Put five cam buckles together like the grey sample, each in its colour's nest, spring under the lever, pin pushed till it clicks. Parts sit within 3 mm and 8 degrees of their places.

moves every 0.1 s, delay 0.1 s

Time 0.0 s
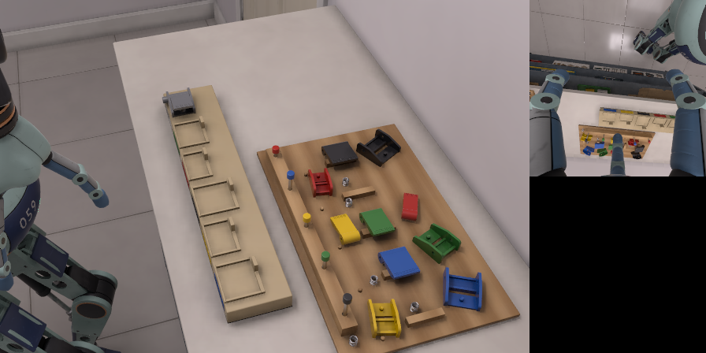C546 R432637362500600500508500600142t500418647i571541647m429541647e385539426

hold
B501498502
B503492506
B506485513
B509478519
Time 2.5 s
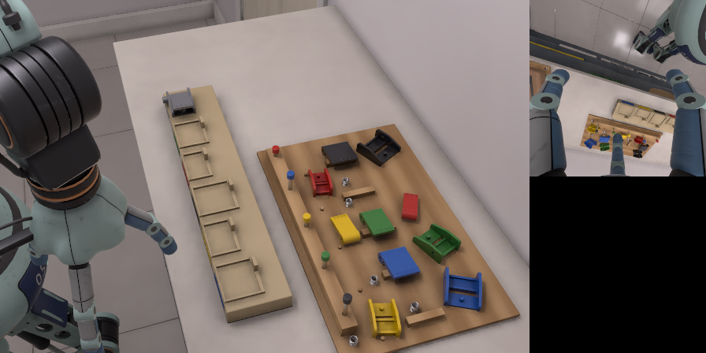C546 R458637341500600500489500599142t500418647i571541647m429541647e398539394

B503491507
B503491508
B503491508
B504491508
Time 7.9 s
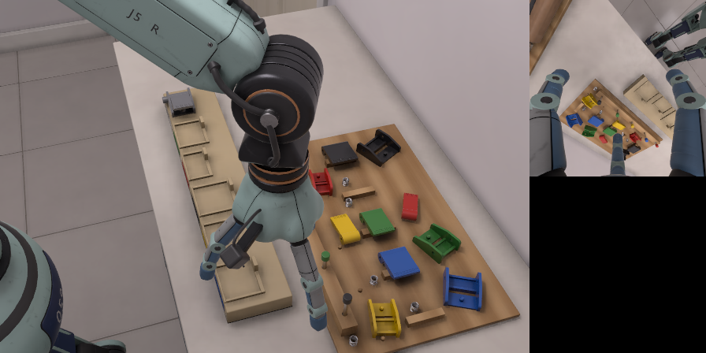C546 R508648355501600493444507583142t500418647i571541647m429541647e431545373

R533512527498489498500
R534512526498489498500
R535512525499489499500
R536513524499490499500
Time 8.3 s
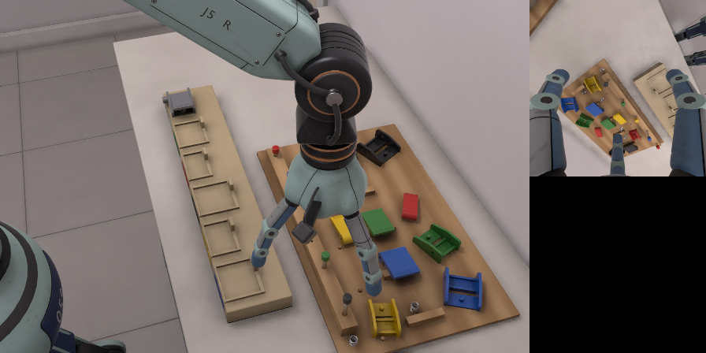C546 R523653367504599491431509572142t500418647i571541647m429541647e443551376

R535513524498490499500
R534512525498489499500
R534510525498489499500
R534510524498489499500
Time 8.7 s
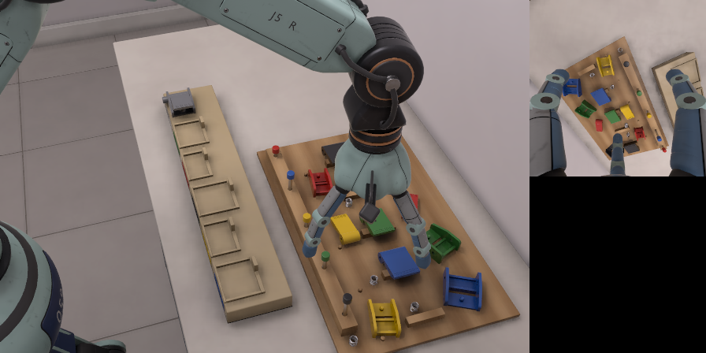C546 R538658378506599488421512560142t500418647i571541647m429541647e455560380

R535511525499489499500
R535512525499490499500
R534514525499492498500
R533516524499493498500
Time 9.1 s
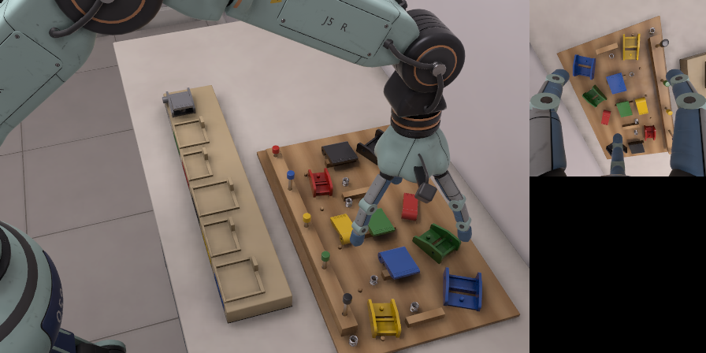C546 R553663389508599487413513547142t500418647i571541647m429541647e467572386

R533518524499494499500
R532520522499495499500
R529520520500496499500
R526518517500497499500
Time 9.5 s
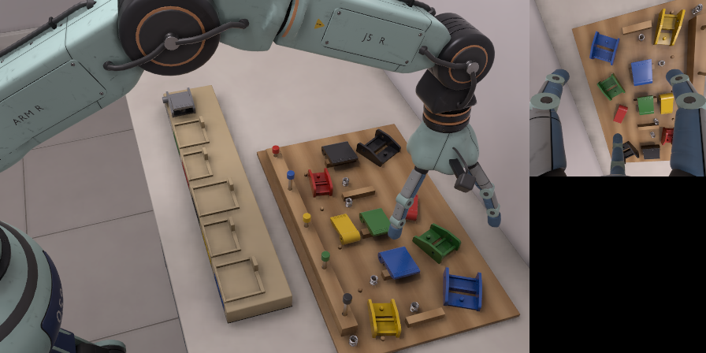C546 R567672398510599486409514540142t500418647i571541647m429541647e478590391

R519513513500497499500
R512509509
R505504504
hold
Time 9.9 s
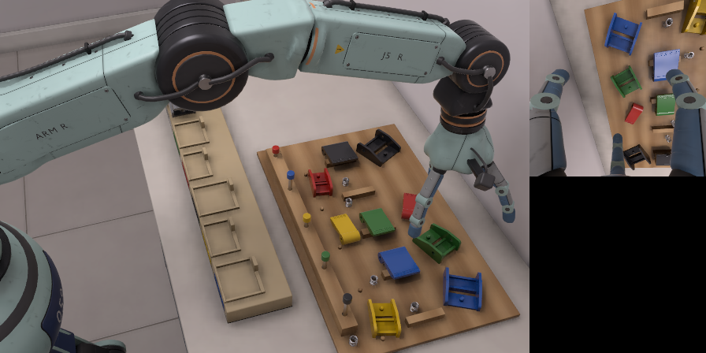C546 R572676403510599486408515537142t500418647i571541647m429541647e482601393

hold
Rt500500499i500500499m500500499
R501500500t500506502i498499500m509495503
Rt500522507i497498500m515491505
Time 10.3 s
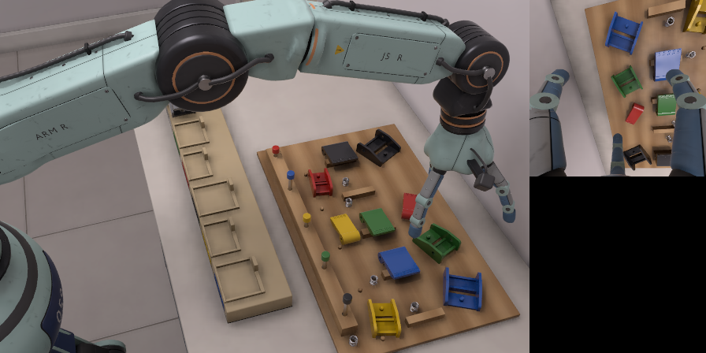C546 R573676403511598486408515537142t500420647i570540646m431540647e482601393

R500500500t500522506i496498500m515491504
Rt500522504i496498500m515491503
Rt500523502i495497500m516491502
Rt500522501i494497501m516491501
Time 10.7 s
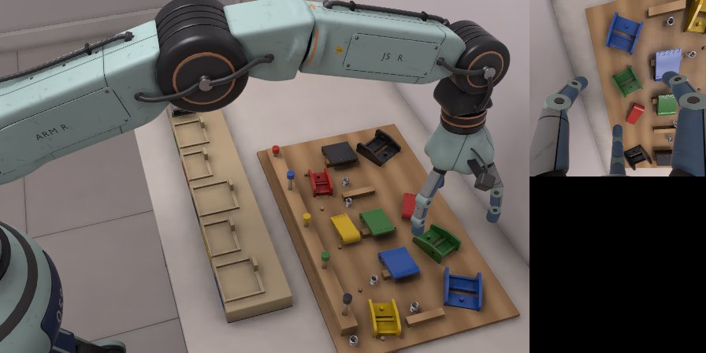C546 R573676403511598486408515537100t500453654i563537647m453527652e482601393

Rt500517499i494497500m515491500
Rt500510498i494497500m515491499
Rt500508498i495497500m515492498
Rt500509497i495497500m514492497
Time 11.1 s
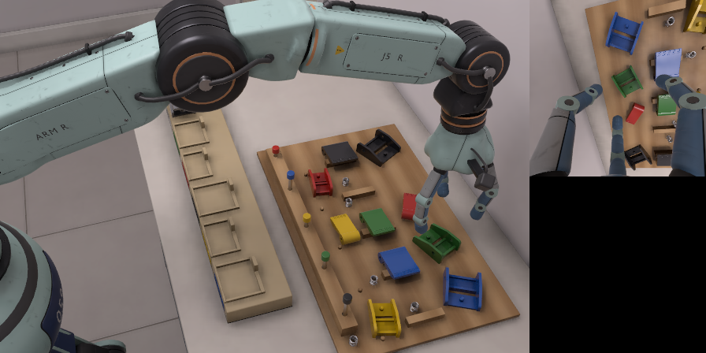C546 R573676403511598486408515537073t500467652i557533647m469517651e482601393

Rt500509496m510494497
Rt500508496m507496497
Rt500505496m505497497
Rt500503498
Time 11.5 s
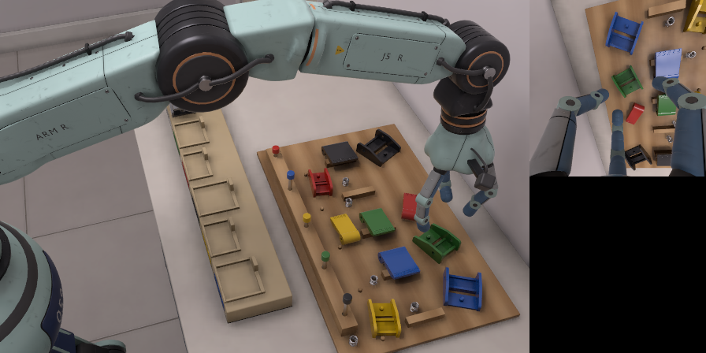C546 R573676403511598486408515537054t500479647i554531647m481511647e482601393

Rt500501499
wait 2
R500502500
R500504501
R500509502
R500513502
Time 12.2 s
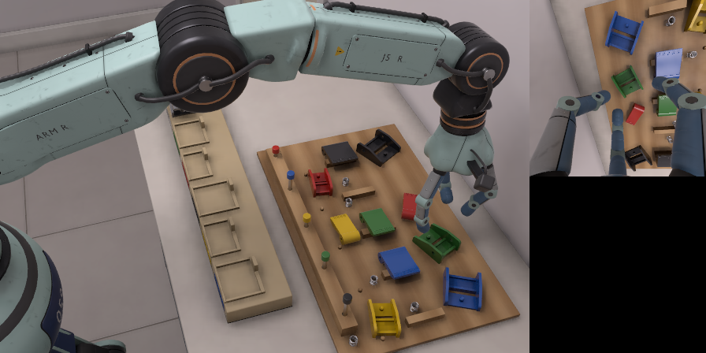C546 R573677403511598487409515537053t500479646i554531647m482510647e482601393

R501516501499499500500
R501517501
R501517501
R500515501
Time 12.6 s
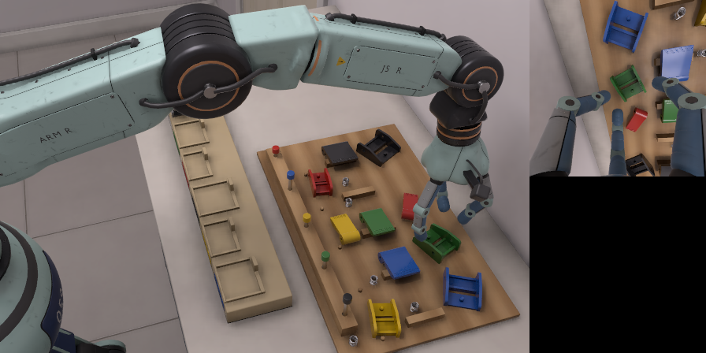C546 R573684403511598486408515537053t500479646i554531647m482510647e483605394

R499513501
R499512500
R500511500
R500510500
